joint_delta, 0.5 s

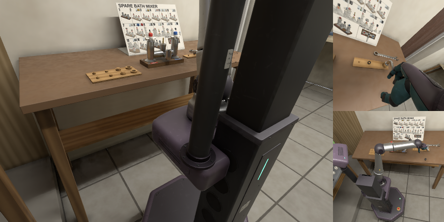R joints 25 24 -40 82 41 51 -45, 439 -418 976, 0 1 -100, 85 -52 0, 27, tips 15 18 124, 15 76 125, 6 43 74, -10 40 66, -21 39 59. Torso joints 513. Base. Camera -275 412 1151, 68 -50 -53, -56 -83 5

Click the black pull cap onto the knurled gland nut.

R557593496512574409502500t500500500i500501500m500500500r500500500l500500500
